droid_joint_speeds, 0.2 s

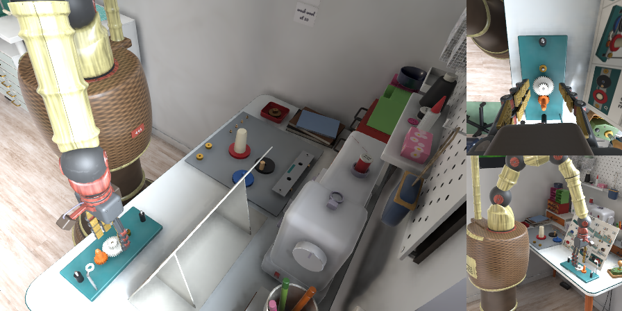R joints 41 23 45 92 0 20 -129, 407 -333 818, 1 -1 -100, 100 -4 1, 69. Torso joints 287. Base. Camera 820 -559 1542, -29 64 -71, 87 48 8

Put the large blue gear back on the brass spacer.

[-0.33, -0.27, 0.01, 0.24, -0.02, 0.02, 0.34, 0.35, 0.000, 0.000, 0.000, 0.00]
